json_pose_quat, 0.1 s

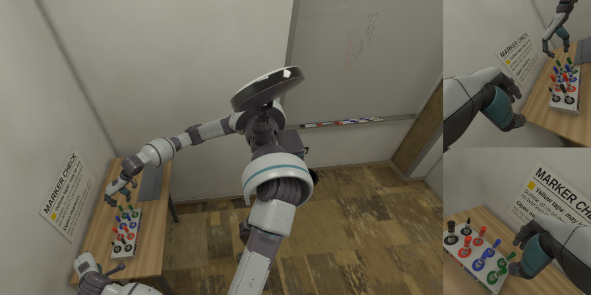R 741 -69 991, 4 1 -100, 97 24 4, 44, tips 21 26 154, 34 90 155, 9 90 154. L 742 295 1048, 24 -18 -95, -69 66 -30, 40, tips 21 -28 153, 34 -88 154, 9 -88 154. Base. Camera 189 689 2056, -1 -72 -69, -100 6 -5
{"right": {"position": [0.741, -0.069, 0.991], "rotation": [0.014, 0.616, 0.787, 0.017], "gripper": 0.044, "thumb": [0.021, 0.026, 0.154], "index": [0.034, 0.090, 0.155], "middle": [0.009, 0.090, 0.154]}, "left": {"position": [0.742, 0.295, 1.048], "rotation": [0.072, -0.392, 0.908, -0.133], "gripper": 0.040, "thumb": [0.021, -0.028, 0.153], "index": [0.034, -0.088, 0.154], "middle": [0.009, -0.088, 0.154]}, "base": [0.000, 0.000, 0.000]}

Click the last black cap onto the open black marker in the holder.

{"right": {"position": [0.751, -0.124, 0.988], "rotation": [0.012, 0.623, 0.782, 0.016], "gripper": 0.045, "thumb": [0.021, 0.025, 0.154], "index": [0.033, 0.089, 0.155]}, "left": {"index": [0.034, -0.088, 0.155], "middle": [0.009, -0.087, 0.154]}}
